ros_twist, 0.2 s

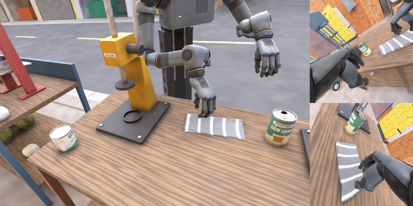R 544 -174 70, -9 -15 -98, 98 15 -11, 41, tips 16 18 124, 26 75 124, 6 75 124, -15 75 121. L 508 129 154, 12 -5 -99, -93 33 -13, 40, tips 17 -18 124, 26 -75 125, 6 -75 125, -15 -75 121. Camera 1048 -492 502, -81 20 -55, 30 95 -10

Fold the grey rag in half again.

right_twist: {linear: {x: 0.066, y: 0.028, z: -0.030}, angular: {x: 0.16, y: 0.24, z: 1.10}}
right_gripper: {position: 0.040}
right_thumb: {thumb_x: 0.000, thumb_y: 0.000, thumb_z: 0.000}
right_index: {index_x: 0.000, index_y: 0.000, index_z: 0.000}
right_middle: {middle_x: 0.000, middle_y: 0.000, middle_z: 0.000}
right_ring: {ring_x: 0.000, ring_y: 0.000, ring_z: 0.000}
left_twist: {linear: {x: 0.000, y: 0.000, z: 0.000}, angular: {x: 0.00, y: 0.00, z: 0.00}}
left_gripper: {position: 0.040}
left_thumb: {thumb_x: 0.000, thumb_y: 0.000, thumb_z: 0.000}
left_index: {index_x: 0.000, index_y: 0.000, index_z: 0.000}
left_middle: {middle_x: 0.000, middle_y: 0.000, middle_z: 0.000}
left_ring: {ring_x: 0.000, ring_y: 0.000, ring_z: 0.000}
